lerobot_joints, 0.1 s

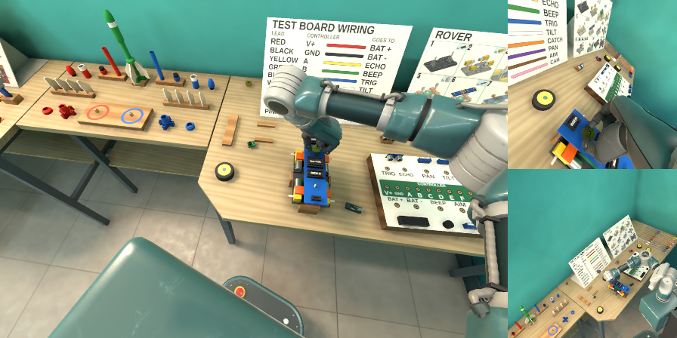R joints 89 4 -101 90 68 -110 144, 510 57 878, -1 -1 -100, 50 -87 0, 9, tips 15 30 124, 15 65 126, 7 45 63, -10 43 56, -22 42 51. Torso joints 646. Base. Head 28 58. Camera 114 31 1352, 46 25 -85, 48 -88 0
{"j1.pos": 88.8, "j2.pos": 4.0, "j3.pos": -100.9, "j4.pos": 89.7, "j5.pos": 68.0, "j6.pos": -110.2, "j7.pos": 144.2, "grip.pos": 10, "thumb_x.pos": 15.2, "thumb_y.pos": 30.3, "thumb_z.pos": 123.9, "index_x.pos": 14.9, "index_y.pos": 64.6, "index_z.pos": 125.7, "middle_x.pos": 6.7, "middle_y.pos": 44.6, "middle_z.pos": 62.8, "ring_x.pos": -9.7, "ring_y.pos": 43.1, "ring_z.pos": 55.8, "little_x.pos": -22.2, "little_y.pos": 42.3, "little_z.pos": 50.7, "t1.pos": 646.1, "forward.pos": 0.0, "left.pos": 0.0, "turn_left.pos": 0.0, "pan.pos": 28.4, "tilt.pos": 58.3}

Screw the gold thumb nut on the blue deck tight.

{"j1.pos": 89.6, "j2.pos": 3.9, "j3.pos": -101.2, "j4.pos": 89.7, "j5.pos": 68.9, "j6.pos": -109.9, "j7.pos": 144.3, "grip.pos": 0, "thumb_x.pos": 17.8, "thumb_y.pos": 44.8, "thumb_z.pos": 119.4, "index_x.pos": 17.7, "index_y.pos": 48.5, "index_z.pos": 120.6, "middle_x.pos": 6.7, "middle_y.pos": 44.6, "middle_z.pos": 62.8, "ring_x.pos": -9.8, "ring_y.pos": 42.4, "ring_z.pos": 56.0, "little_x.pos": -21.7, "little_y.pos": 41.9, "little_z.pos": 51.0, "t1.pos": 642.7, "forward.pos": 0.1, "left.pos": 0.0, "turn_left.pos": 0.0, "pan.pos": 28.4, "tilt.pos": 58.3}
